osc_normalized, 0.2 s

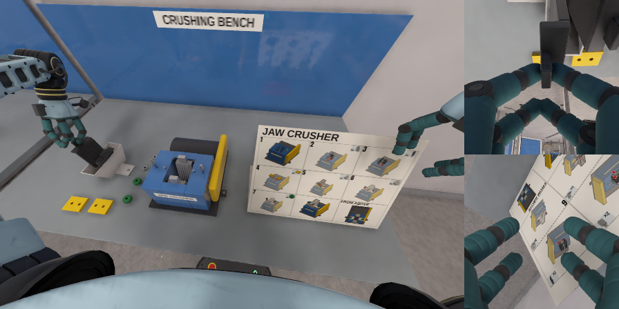R 332 -331 315, 0 -1 -100, 87 49 0, 36, tips 19 -26 131, 19 26 131, -19 26 131, -19 -26 131. L 419 568 169, -48 6 -88, -12 -99 0, 1, tips 19 12 129, 19 -5 130, -19 -5 130, -19 4 130. Camera 128 8 547, 60 5 -80, 9 -100 0

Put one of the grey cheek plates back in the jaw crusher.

[0.000, 0.000, 0.000, 0.000, 0.000, 0.000, 0.34, 0.000, 0.000, 0.000, 0.000, 0.000, 0.000, 0.000, 0.000, 0.000, 0.000, 0.000, 0.000, -0.001, -0.005, 0.043, 0.000, 0.000, 0.000, 1.00, 0.000, 0.000, 0.000, 0.000, 0.000, 0.000, 0.000, 0.000, 0.000, 0.000, 0.000, 0.000]
